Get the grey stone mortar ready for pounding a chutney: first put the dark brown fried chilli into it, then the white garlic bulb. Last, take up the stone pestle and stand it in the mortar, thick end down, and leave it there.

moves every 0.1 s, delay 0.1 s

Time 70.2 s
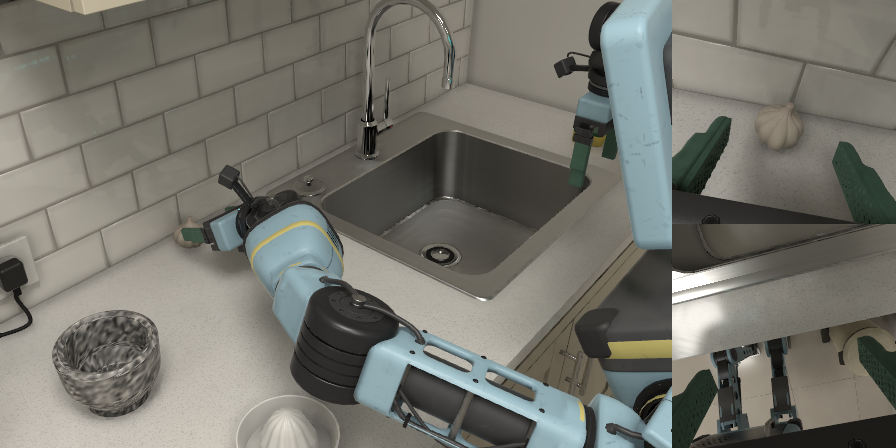C533 R602630482500600500568500573110e659612519 L448656491435541564571500571080e501624381

L491505506500503499495
L482510512499506499500
L479515515499507499500
L480517516500507500500
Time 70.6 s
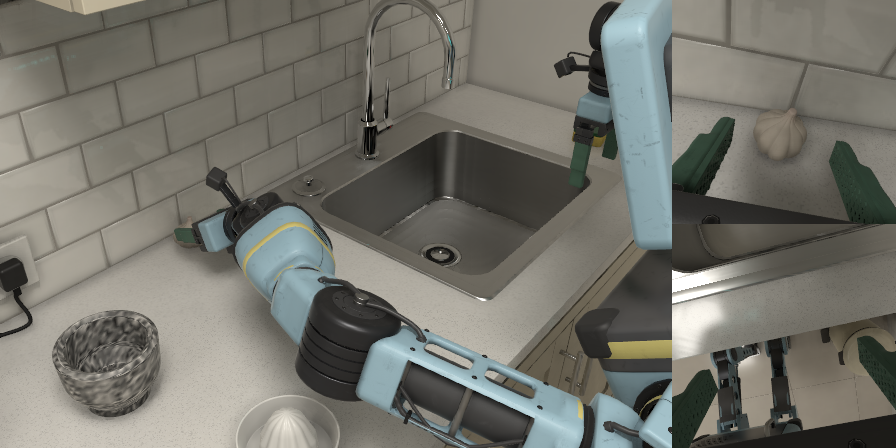C533 R602630482500600500568500573110e659612519 L442660495441542568575500566075e503628387

L483517513500505500500
L488515511
L492514510500501500500
L494513509500501501470
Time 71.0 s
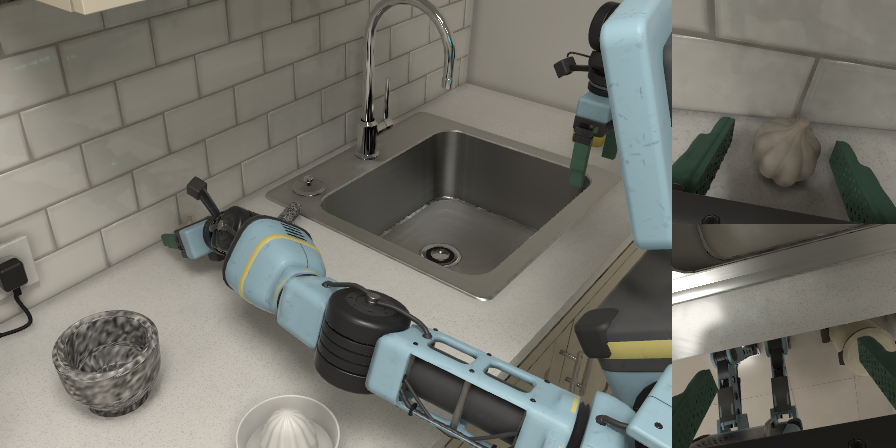C533 R602630482500600500568500573110e659612519 L437667501444543571579500562075e508637397

L496509505500500501500
L498504501
hold
hold
